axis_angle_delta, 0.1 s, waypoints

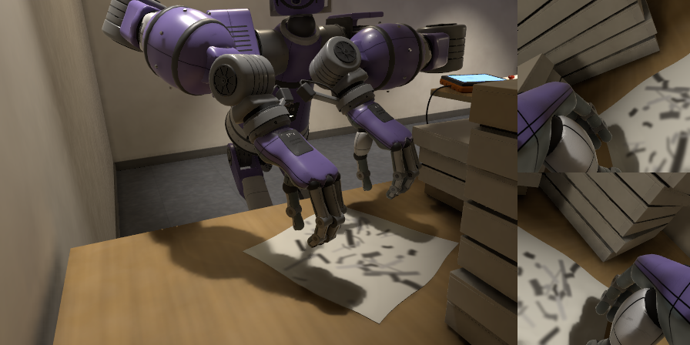R 649 -241 74, 0 0 -100, 91 41 0, 30, tips 15 24 124, 21 70 125, 4 70 125, -12 70 122. L 575 -75 74, 0 0 -100, -91 -41 0, 30, tips 15 -24 124, 21 -70 125, 4 -70 125, -12 -70 122. Camera 1078 -459 331, -89 30 -34, 34 94 -6

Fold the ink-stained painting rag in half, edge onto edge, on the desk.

right position: 0.0 0.0 -4.0; thumb: 0.0 0.0 0.0; index: 0.0 -0.1 0.0; middle: 0.0 0.0 0.0; ring: 0.0 0.0 0.0
left position: 0.0 0.0 -4.0; rotation: -0.35 -0.09 -0.93 0.4; thumb: 0.0 0.0 0.0; index: 0.0 0.0 -0.1; middle: 0.0 0.0 0.0; ring: 0.0 0.0 0.0
